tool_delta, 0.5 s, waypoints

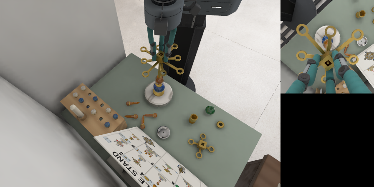R 43 421 398, 0 100 0, 77 0 -63, 32. Base. Camera 706, -6 86 50, 100 7 0

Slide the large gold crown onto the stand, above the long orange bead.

R500500515500500500495 B500500500
